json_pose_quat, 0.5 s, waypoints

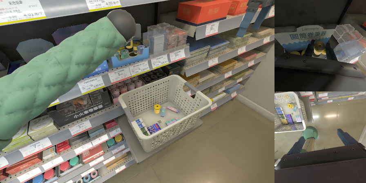R 574 -492 1376, 0 0 -100, 0 -100 0, 110. L 901 -186 1346, 74 -54 -40, -59 -81 0, 37. Camera 417 97 1533, 61 -39 -69, -58 -81 -5
{"right": {"position": [0.574, -0.492, 1.376], "rotation": [0.001, -1.000, 0.000, 0.001], "gripper": 0.110}, "left": {"position": [0.901, -0.186, 1.346], "rotation": [0.169, 0.796, -0.261, 0.520], "gripper": 0.037}}

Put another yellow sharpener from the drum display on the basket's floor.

{"right": {"position": [0.573, -0.493, 1.377], "rotation": [0.000, -1.000, 0.000, 0.001]}, "left": {"position": [0.807, -0.173, 1.340], "rotation": [0.116, 0.831, -0.190, 0.511], "gripper": 0.035}}
